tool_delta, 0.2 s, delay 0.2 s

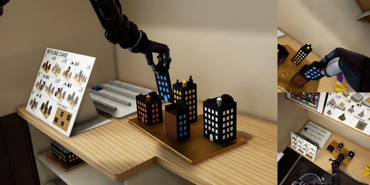R 50 237 928, 22 97 13, 84 -26 48, 1, tips 13 31 105, 20 43 106, 6 45 105, -8 35 50, -18 34 45. Base. Camera 486, -2 31 95, 100 8 0

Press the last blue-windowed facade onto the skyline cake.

R501494523499500513499t501506498i499496499m500498499r500500500l500500500 B500500500
